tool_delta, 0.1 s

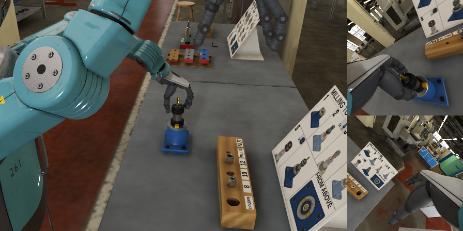R 104 161 559, 0 100 0, 100 0 2, 96, tips 15 -12 123, 21 106 124, 4 106 125. L 31 548 1076, 0 100 0, -86 0 -51, 58, tips 15 -11 124, 21 -83 125, 4 -84 126. Base. Camera 691, 1 48 88, 100 -3 0

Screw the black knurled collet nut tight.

R500500500500500500500 L500500500500500467501t500500500i500500500m500501500
